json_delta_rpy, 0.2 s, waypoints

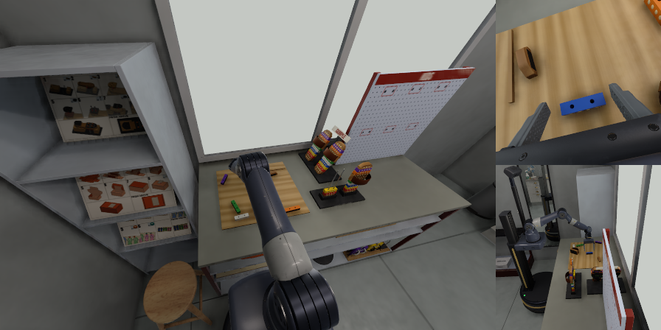R 669 -72 60, 1 -62 -79, -100 -2 0, 90. Base. Head -12 43. Camera 23 137 843, 72 -15 -68, -20 -98 0

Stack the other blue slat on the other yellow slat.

{"arm": {"position": {"x": 0.4, "y": -1.5, "z": -18.8}, "rotation": {"roll": 0.0, "pitch": -0.1, "yaw": 0.0}}}
